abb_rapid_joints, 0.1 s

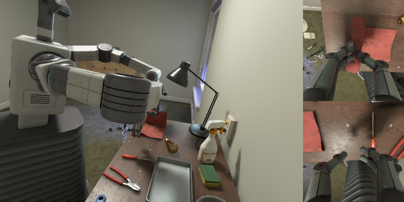R joints 113 74 -114 123 -94 78 5, 410 -282 863, 1 0 -100, -71 -70 0, 30, tips 0 -24 146, 12 23 147, -12 23 146. L joints 108 0 -115 56 -70 63 -84, 640 -108 867, 13 -14 -98, -71 -70 0, 1, tips 0 15 145, 12 -3 147, -12 -4 146. Torso joints 204. Camera 49 -885 1297, 54 77 -35, 83 -54 9
T_ROB_R: MoveAbsJ [113.1,73.8,-114.1,123.3,-94.1,78.1,4.8], vmax, fine, tool0;
T_ROB_R: g_MoveTo 30.3;
T_ROB_R: Set_thumb [0.0,-24.0,145.6];
T_ROB_R: Set_index [11.5,23.5,146.8];
T_ROB_R: Set_middle [-11.5,23.3,146.5];
T_ROB_L: MoveAbsJ [107.7,0.0,-115.4,55.9,-69.9,62.8,-84.1], vmax, fine, tool0;
T_ROB_L: g_MoveTo 1.1;
T_ROB_L: Set_thumb [0.0,14.7,145.3];
T_ROB_L: Set_index [11.5,-3.2,146.9];
T_ROB_L: Set_middle [-11.5,-3.8,146.2];
Set_torso [204.3];

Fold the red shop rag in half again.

T_ROB_R: g_MoveTo 30.1;
T_ROB_R: Set_thumb [0.0,-23.9,145.6];
T_ROB_R: Set_index [11.5,23.4,147.1];
T_ROB_R: Set_middle [-11.5,23.7,146.6];
T_ROB_L: MoveAbsJ [107.8,-1.7,-115.6,57.5,-70.7,62.1,-80.7], vmax, fine, tool0;
T_ROB_L: g_MoveTo 0.0;
T_ROB_L: Set_thumb [0.0,-14.6,128.7];
T_ROB_L: Set_index [11.5,19.5,133.5];
T_ROB_L: Set_middle [-11.5,17.4,133.8];
